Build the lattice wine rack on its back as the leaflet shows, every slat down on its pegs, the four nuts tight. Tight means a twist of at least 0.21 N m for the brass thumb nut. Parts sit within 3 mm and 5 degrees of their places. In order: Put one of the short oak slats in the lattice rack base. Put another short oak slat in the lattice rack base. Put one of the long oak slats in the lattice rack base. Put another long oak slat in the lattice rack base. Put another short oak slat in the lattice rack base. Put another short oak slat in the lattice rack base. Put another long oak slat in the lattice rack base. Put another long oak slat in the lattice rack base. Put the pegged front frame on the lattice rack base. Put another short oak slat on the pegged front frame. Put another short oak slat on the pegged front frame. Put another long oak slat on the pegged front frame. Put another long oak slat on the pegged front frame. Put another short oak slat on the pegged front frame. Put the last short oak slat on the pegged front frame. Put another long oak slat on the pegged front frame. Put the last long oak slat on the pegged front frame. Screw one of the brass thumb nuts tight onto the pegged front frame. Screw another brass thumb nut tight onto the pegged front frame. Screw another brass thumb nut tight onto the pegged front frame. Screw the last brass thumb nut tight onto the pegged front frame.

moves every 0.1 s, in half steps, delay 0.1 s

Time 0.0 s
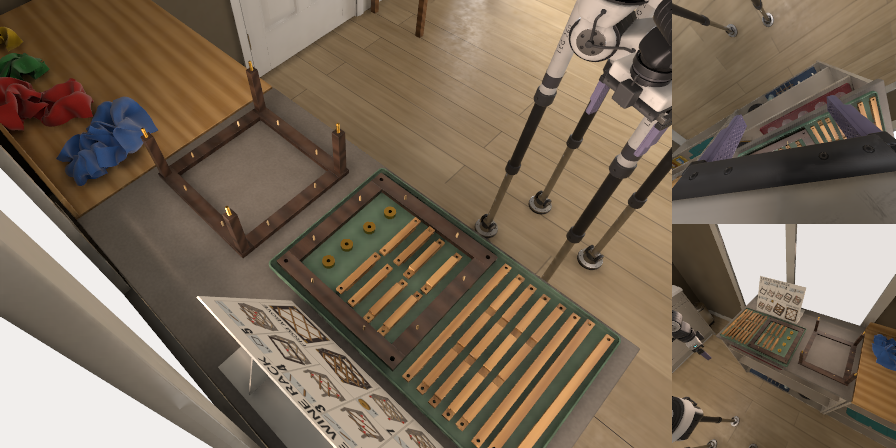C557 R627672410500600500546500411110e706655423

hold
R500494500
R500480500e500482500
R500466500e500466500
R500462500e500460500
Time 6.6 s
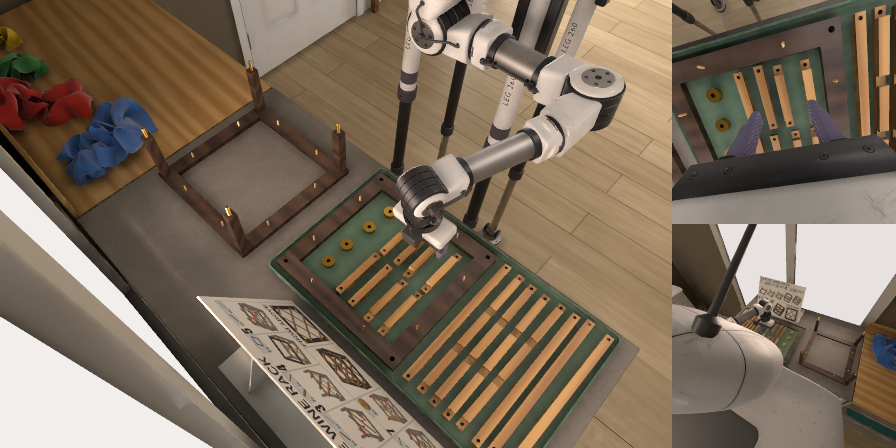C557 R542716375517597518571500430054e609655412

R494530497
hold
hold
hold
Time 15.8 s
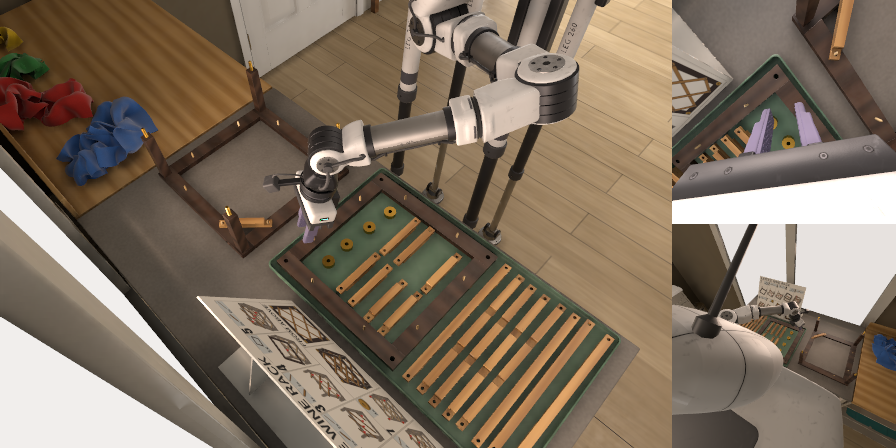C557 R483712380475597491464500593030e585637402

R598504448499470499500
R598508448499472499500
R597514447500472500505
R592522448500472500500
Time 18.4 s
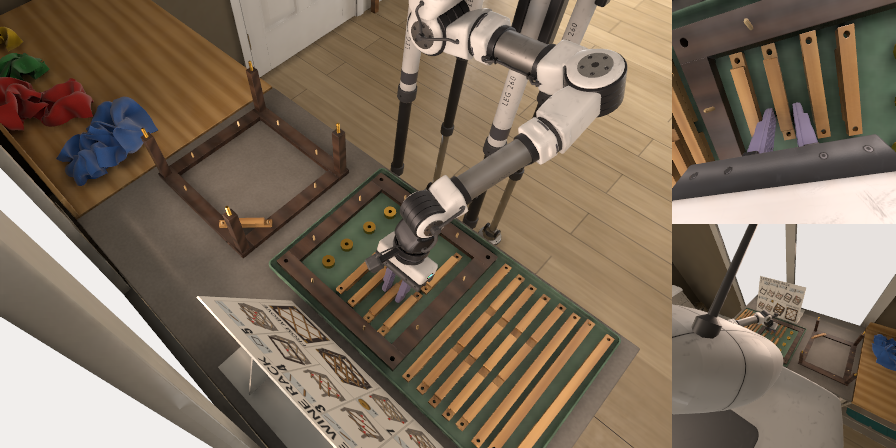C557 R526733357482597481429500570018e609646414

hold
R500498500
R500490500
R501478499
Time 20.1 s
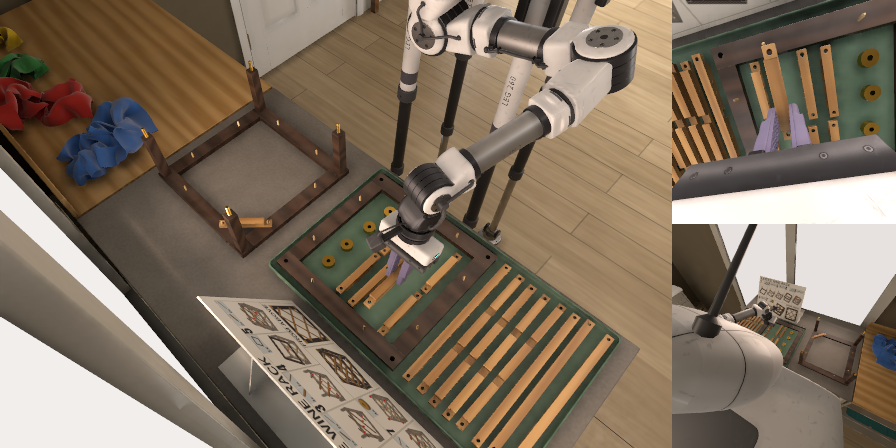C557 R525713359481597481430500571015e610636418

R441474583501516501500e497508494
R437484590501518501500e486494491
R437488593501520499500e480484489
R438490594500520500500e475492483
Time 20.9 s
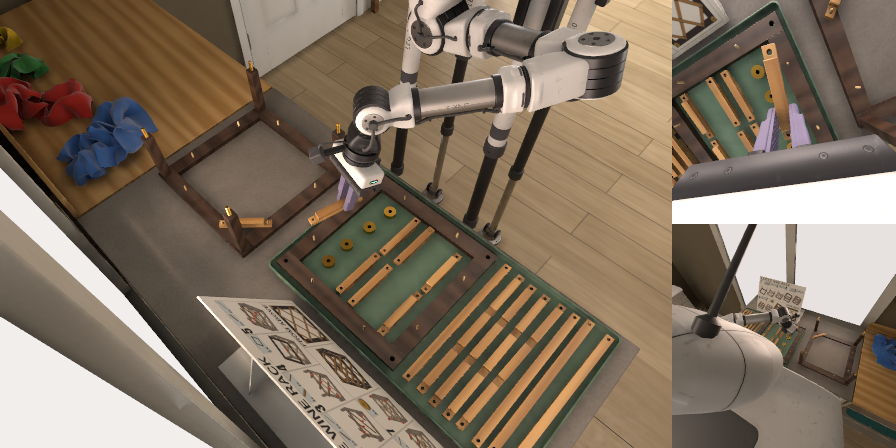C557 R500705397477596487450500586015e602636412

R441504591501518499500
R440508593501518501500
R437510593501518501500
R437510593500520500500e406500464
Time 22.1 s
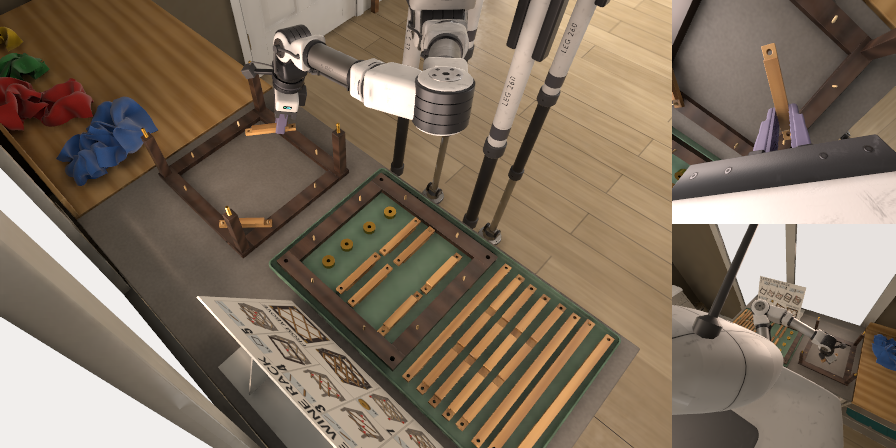C557 R461713458475597497490500600015e539638397

R450544575500512500500
R466546551
R484540527
R496524510501502501500
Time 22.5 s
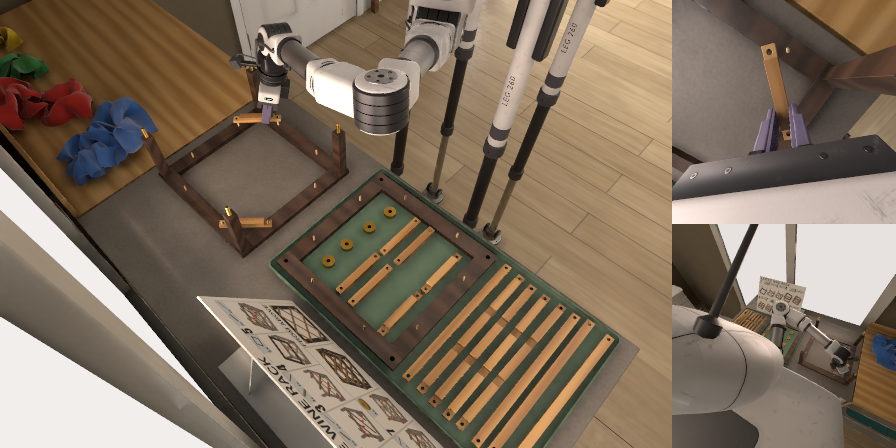C557 R450722473475597500499500600015e517643402

hold
hold
hold
R498500513
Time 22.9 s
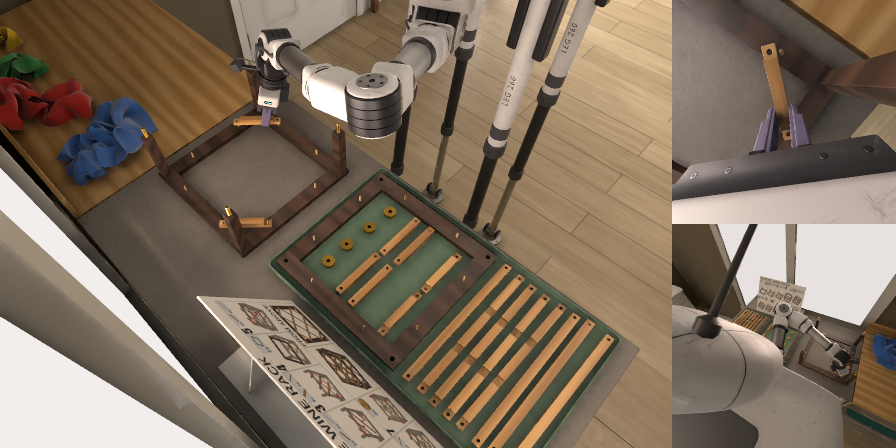C557 R450725474474597500500500600015e515645402

R497502525
R497502520
hold
hold
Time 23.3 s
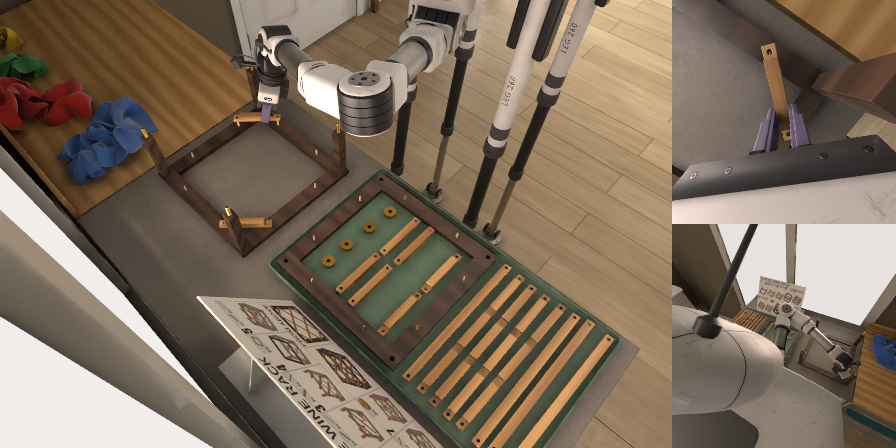C557 R449725478474597500500500600015e512645404

hold
hold
R500502500
R500506497
R499514499
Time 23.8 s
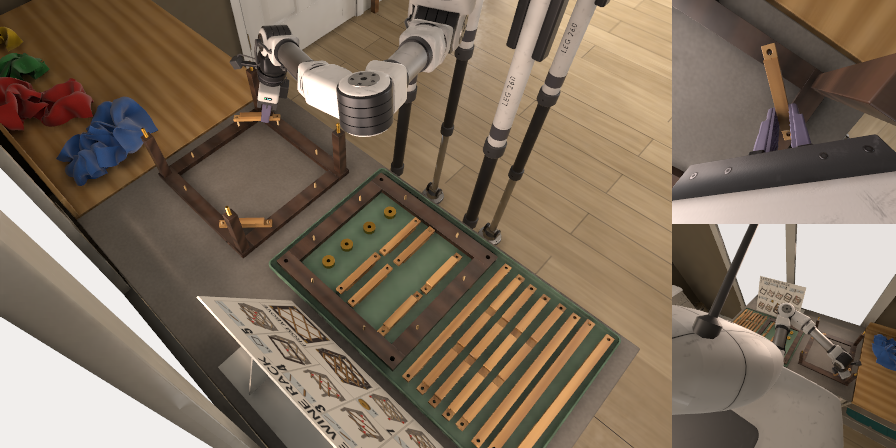C557 R449725478474597500500500600015e512645404

R500520500
R501522501
R501520501
R500514500
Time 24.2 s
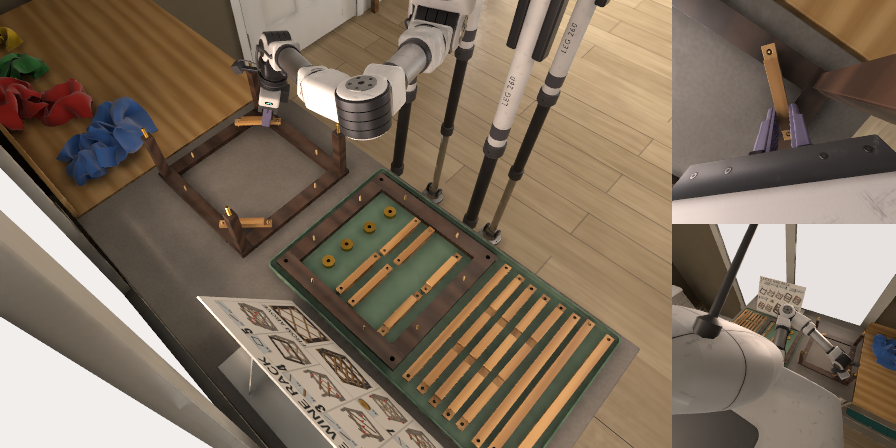C557 R449729478474597500500500600015e511648404

hold
R500502500500500500500
hold
R500502500500500500515
R500502500500500500512
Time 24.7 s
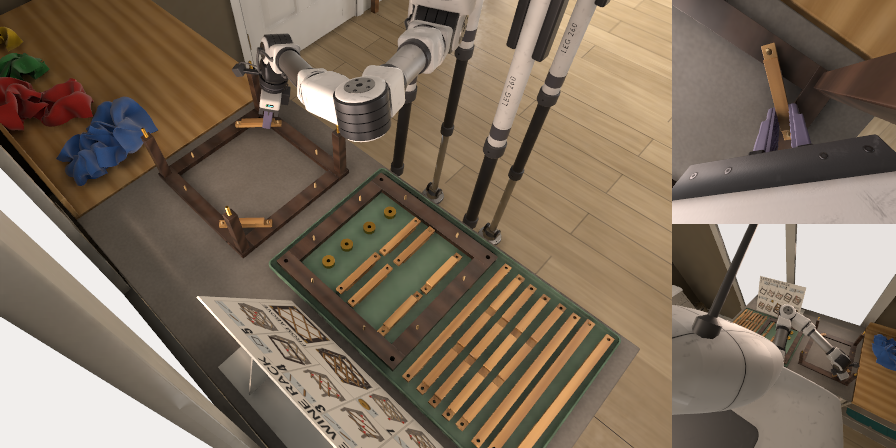C557 R449730478474597500500500600015e511648404

hold
hold
R501494499
R509468486
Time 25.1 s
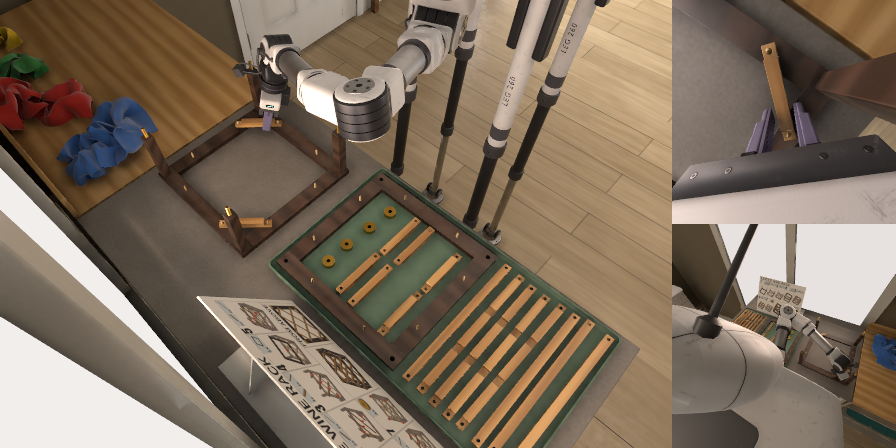C557 R449731478474597500500500600027e510649404

R517444469500498500500
R534442444500492497500
R550454423500488497500
R559464411500486494500
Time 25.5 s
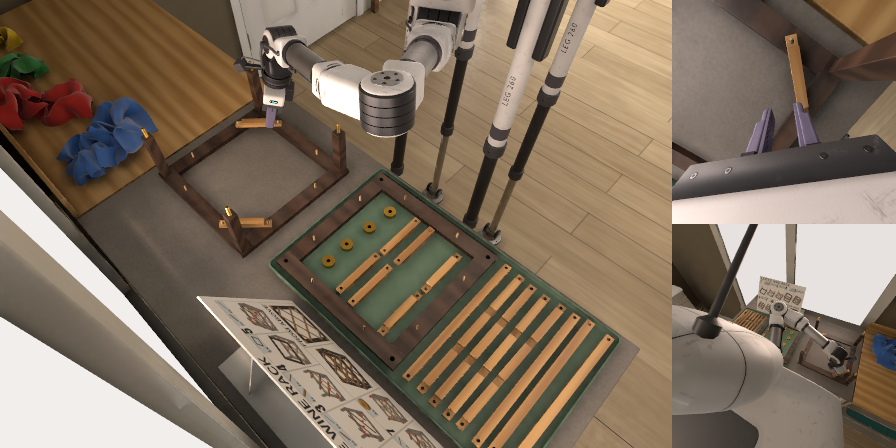C557 R455720469475597499496500600027e521642401

R560470410500486494494
R562474409500486494500
R563476407500486494500
R563480407500486494504
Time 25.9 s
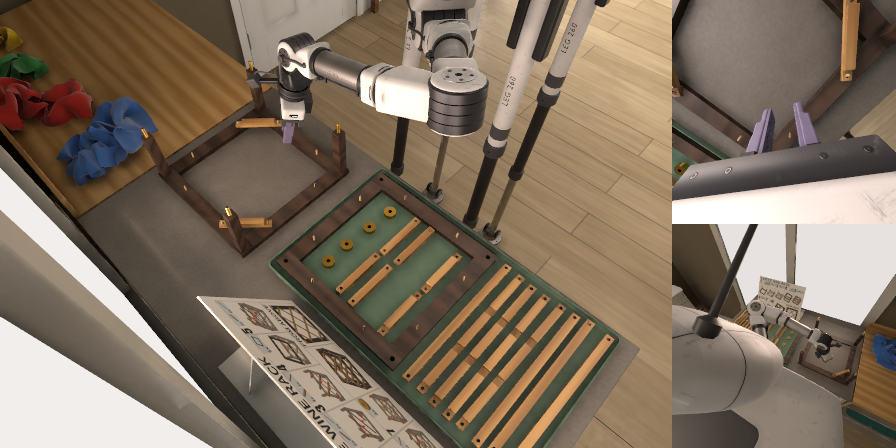C557 R468713449479598497486500599025e547638396

R563484404500486494500
R560486404501486496500
R559486409501486496500
R560486410500486494500
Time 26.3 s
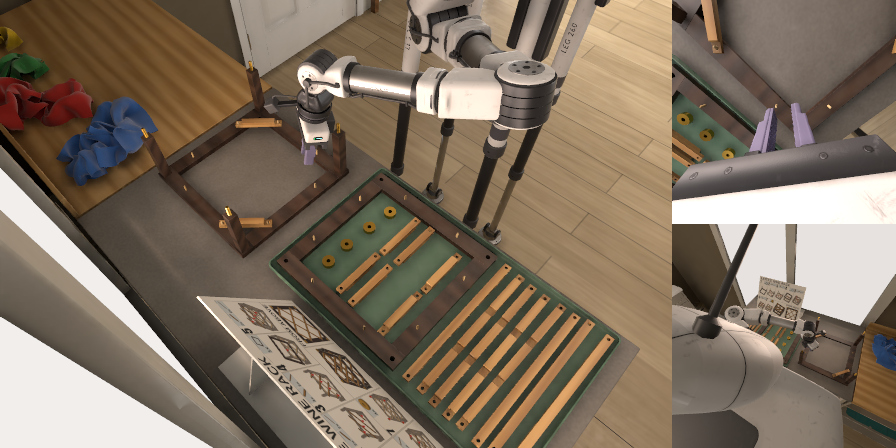C557 R482710428482598496475499597021e573637398

R563486410500486494500
R564490409501486496500
R563494407501486496500
R559494406501486493500
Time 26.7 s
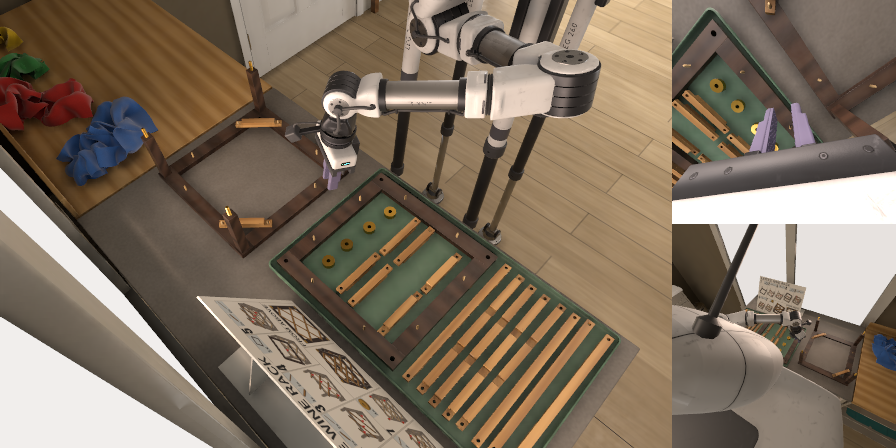C557 R495707408486599495465499594021e591638405

R559492406501486493500
R560494407501486496500
R562496409501484496500
R562498409501484496500
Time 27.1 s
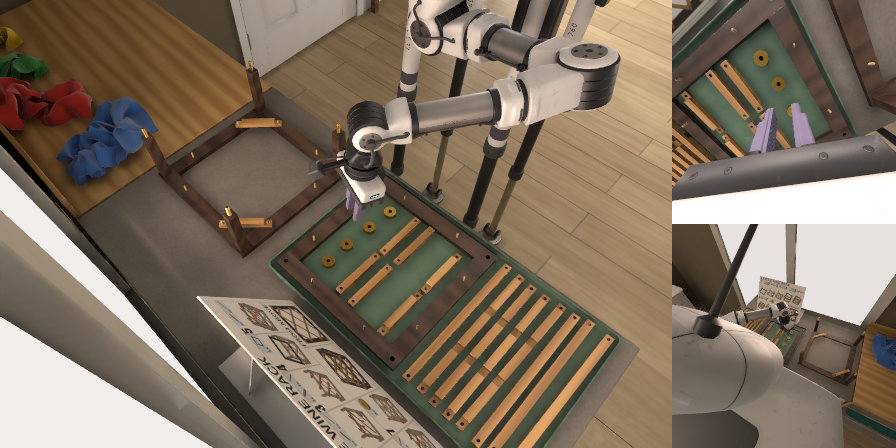C557 R508706387490599496455499590021e601639410

R560498407501486496500
R562500406501486496500
R560502404501486496500
R559506406501486496500
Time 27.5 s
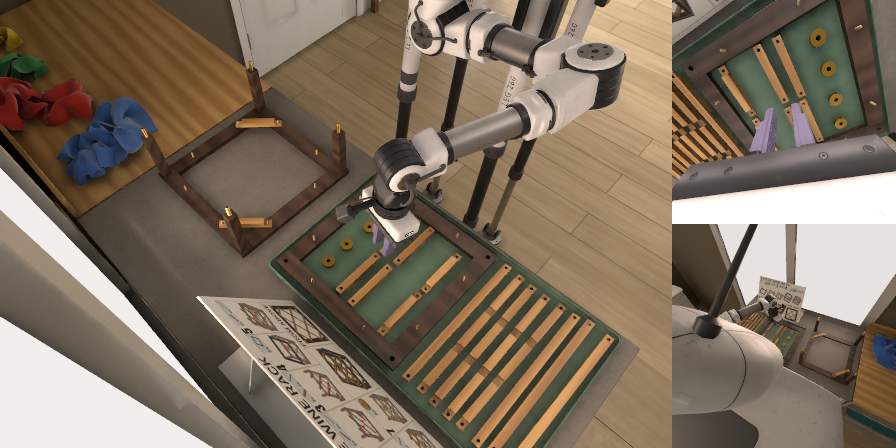C557 R521705367493600497446499584021e605641412

R559508409501486496500
R562512409501486496500
R563516407501486496500
R560522407501486496500
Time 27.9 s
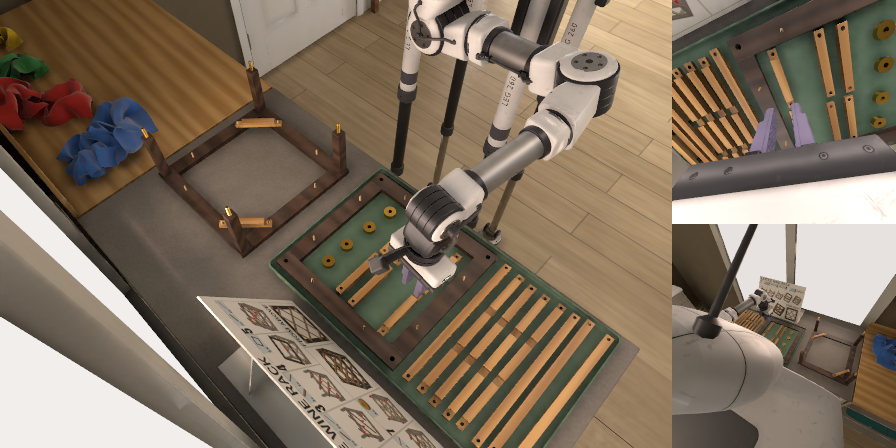C557 R535708346496600499437499578021e603643410

R556530411501486496500
R549544418501488496500
R542556428501492496500
R527556451500496497500
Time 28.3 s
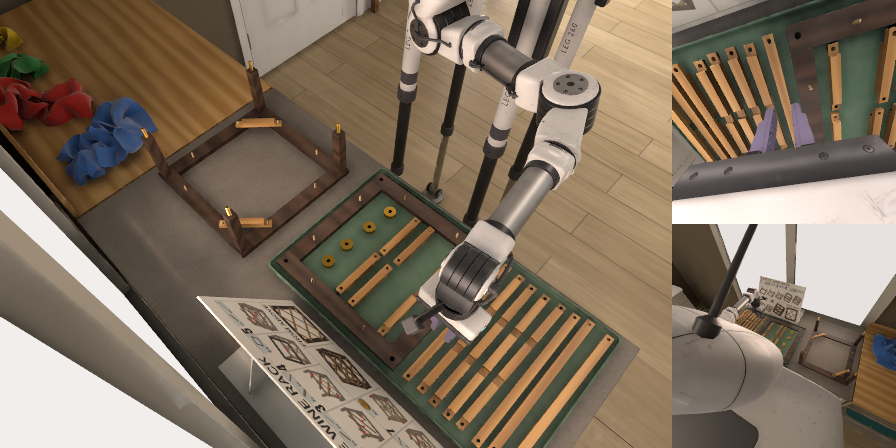C557 R547715328499600501430499571021e596649405

R514548475
R504528490
R500510497497500500500
hold
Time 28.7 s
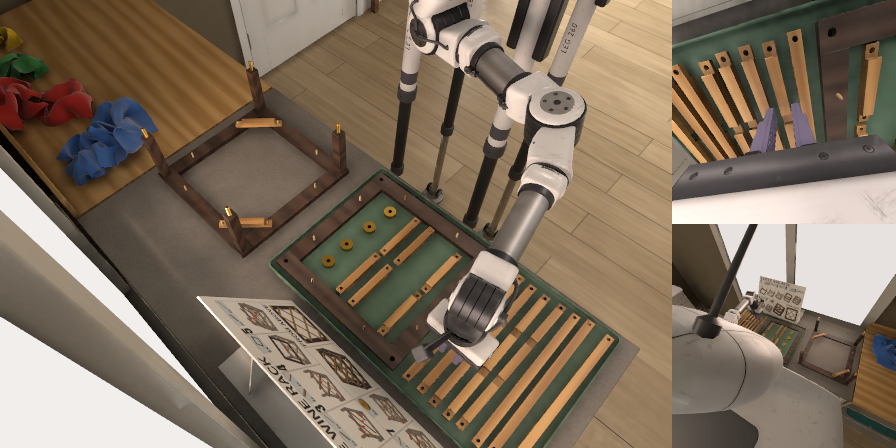C557 R550724323500600501429499571021e592655402

hold
R499510501
R499522501
R499524501
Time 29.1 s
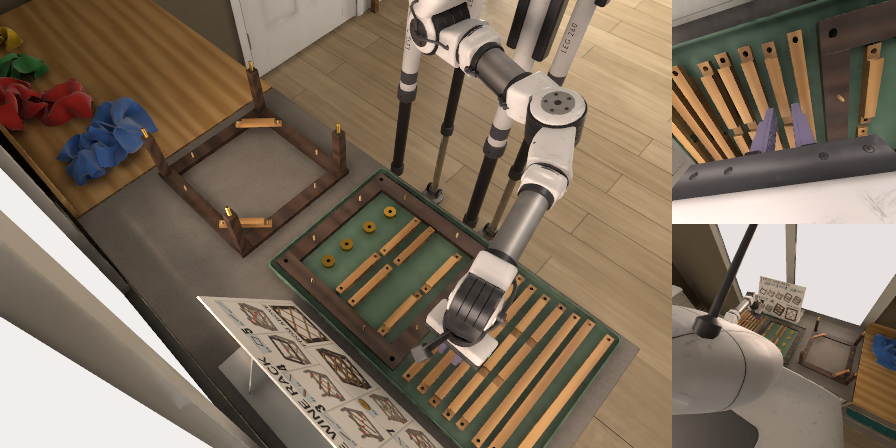C557 R550725323500600500429500570021e593656402

R499518501
R500518500
R500520500
R500522500
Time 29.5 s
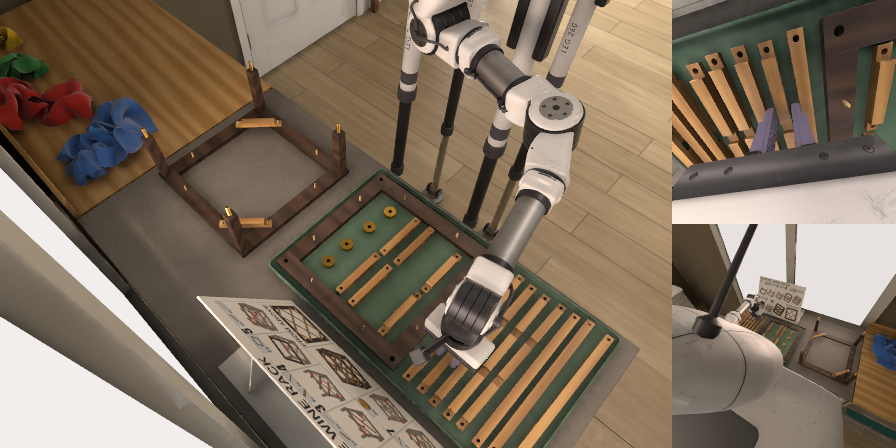C557 R550730323500600500429500570021e593658402

R500520500
R500512500
hold
hold
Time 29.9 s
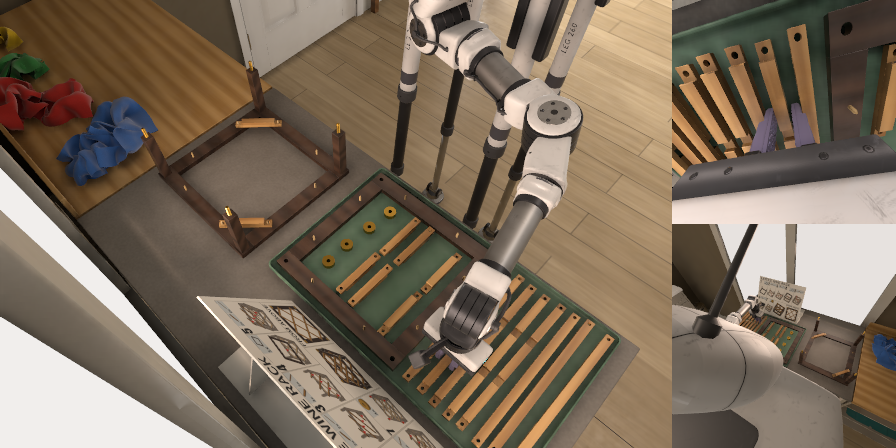C557 R550733323500600500429500571021e592660401

R500500500500500500479
hold
hold
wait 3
R500496500
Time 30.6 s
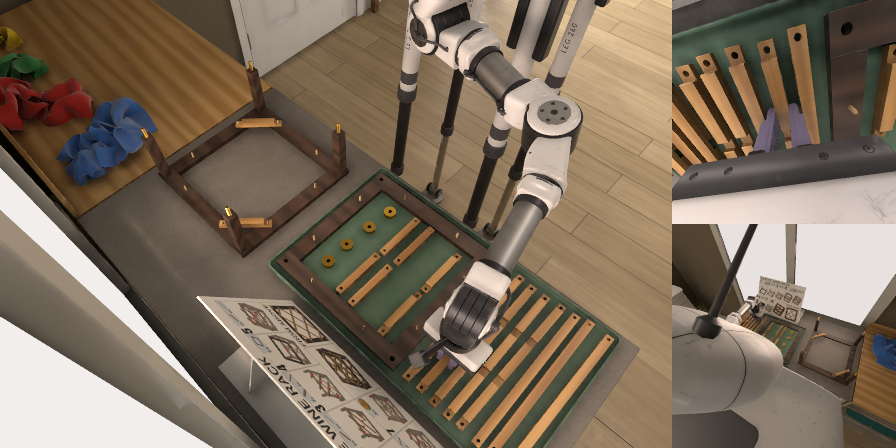C557 R550733323500600500429500571015e592660401

R500486500
R500468500
R501450501
R501442501
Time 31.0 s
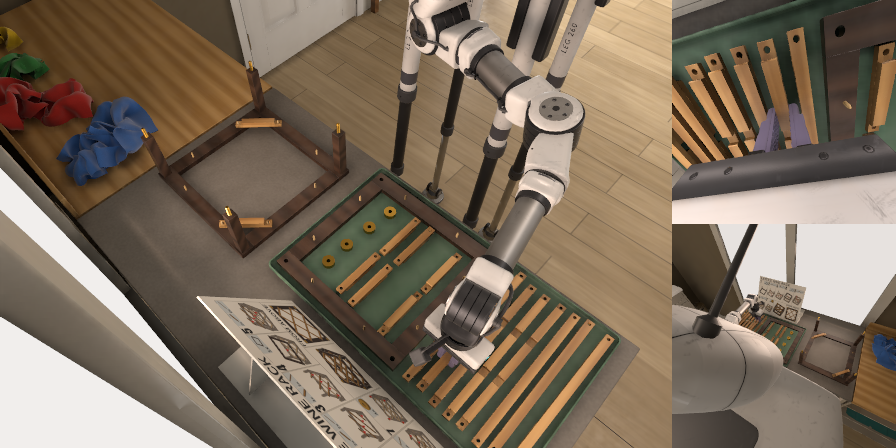C557 R549728323500600500429500571015e593658402

R500442500
R500454500
R500470500
R500482500
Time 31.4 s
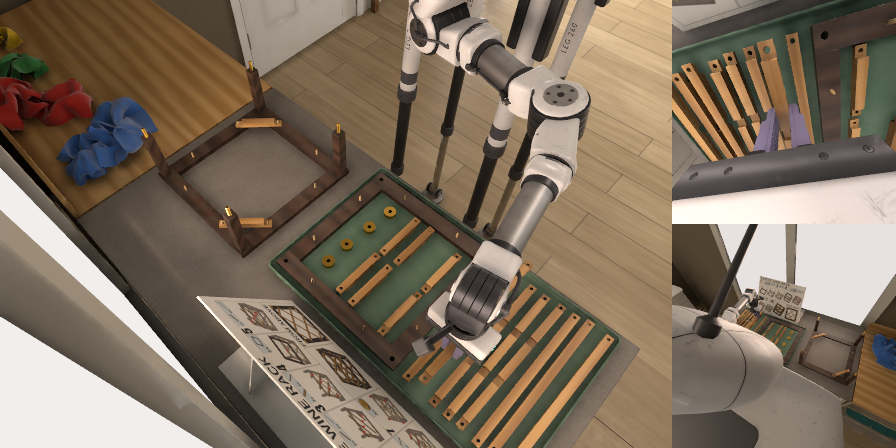C557 R550717323500600500429500571015e593652402

hold
hold
hold
R481474515500502500500
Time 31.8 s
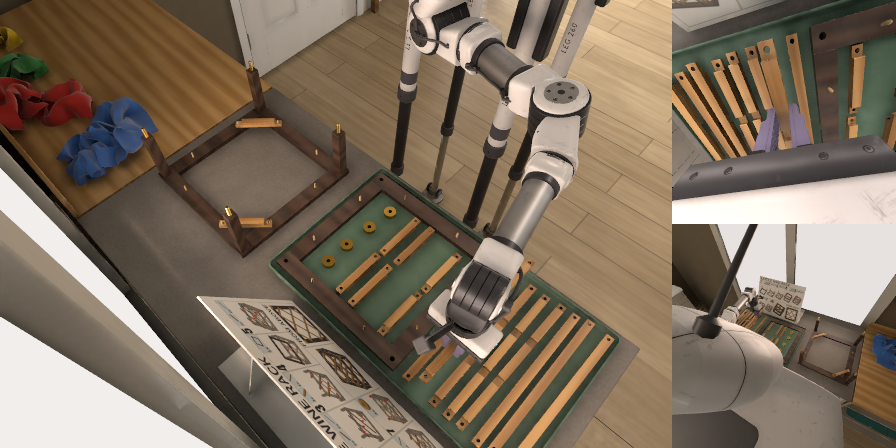C557 R550716323500600500429500571015e593651402

R459446532500506500500
R439440549501510499500
R426450559501514499500
R419460563500516500500e497480503
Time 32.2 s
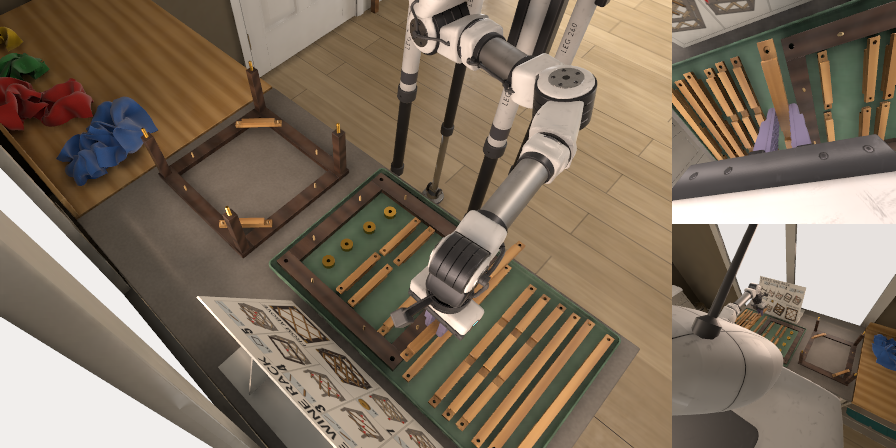C557 R540706331500600500433500574015e593646404

R419466566501514501500e493482501
R419470563501514501500
R419472560500516500500
R417474562501516499500
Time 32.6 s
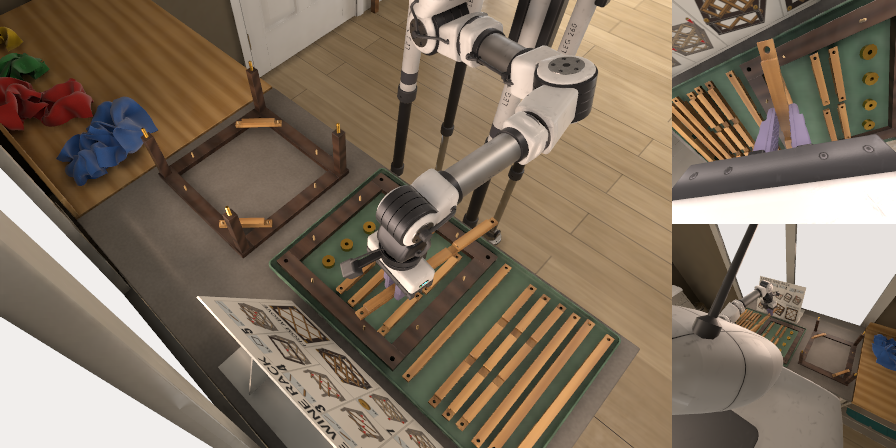C557 R522698345500600499442500581015e591641404

R413476566503516500500
R412476567501516501500
R413476569500516500500
R412478570500516500500
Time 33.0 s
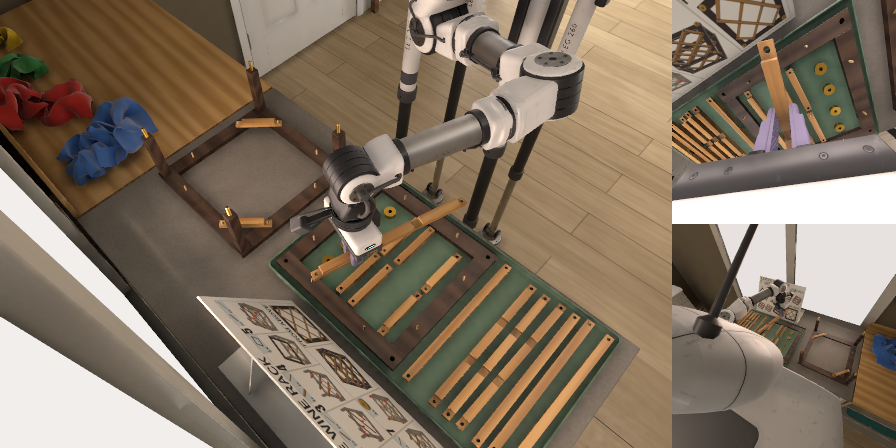C557 R503693359500600500452500588015e584636402

R413484569500516500500
R415486564500514500500
R415486562501514501500
R416486563501516501500
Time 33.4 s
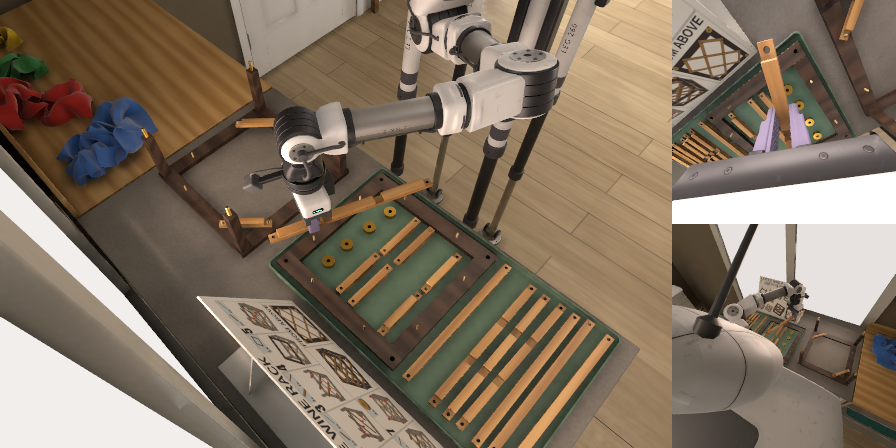C557 R484689374500600499463501593015e573633400

R416490566500516500500
R416492569500516500500
R416492571500516500500
R415494570500516500500
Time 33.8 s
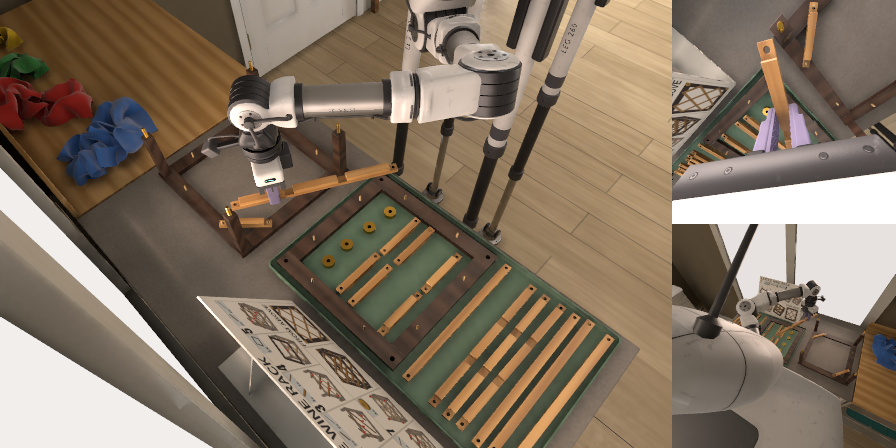C557 R466687389500600500474500597015e558631398

R413500569500516500500
R413502566501514501500
R413504569501514501500
R416512569500516500500
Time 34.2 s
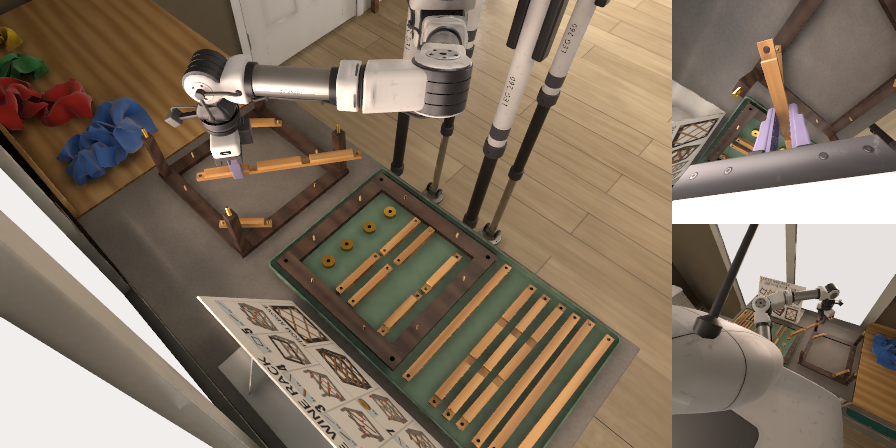C557 R447687404500600500485500599015e540631399

R417520567500516500500
R422534566500514500500
R432550559499514501500
R450574538
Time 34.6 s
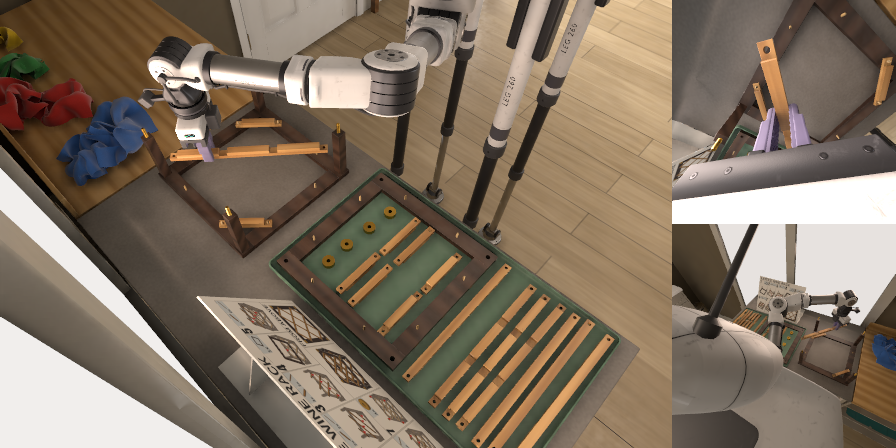C557 R430693419501600500497500600015e521634403

R472594517
R489604506
R497602503
R500582503
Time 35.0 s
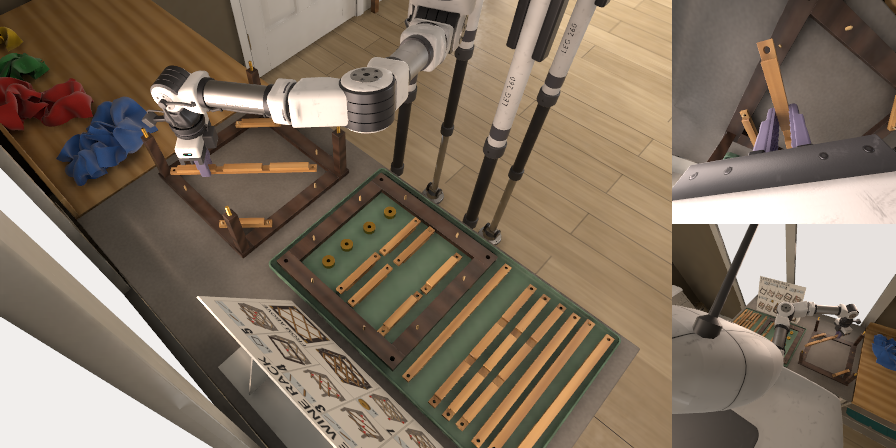C557 R424713423500600500499500600015e512643404

R500558503
R500530500
R500510500
R500500500
